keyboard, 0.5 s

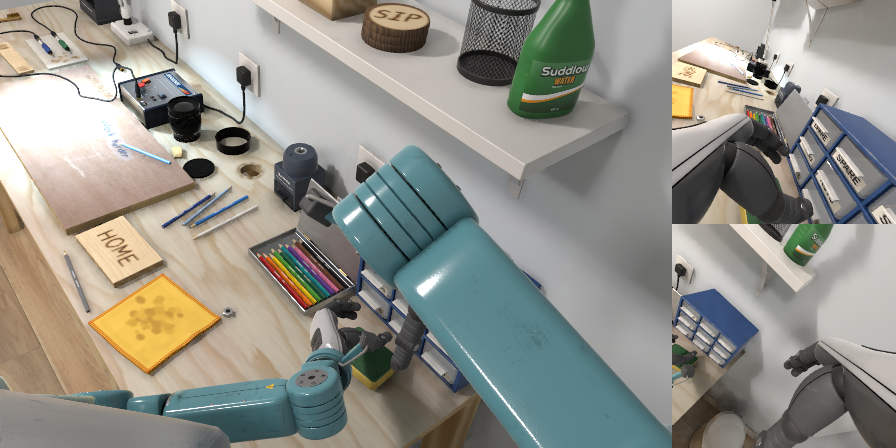R 132 441 363, 0 100 0, 80 0 61, 96, tips 15 -12 123, 21 106 124, 4 106 125. L 97 750 620, 72 43 55, 64 -9 -77, 58, tips 15 -10 124, 21 -83 125, 4 -83 125. Camera 863, 4 66 75, 100 -6 0

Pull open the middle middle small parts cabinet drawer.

L> d20 f10 w16
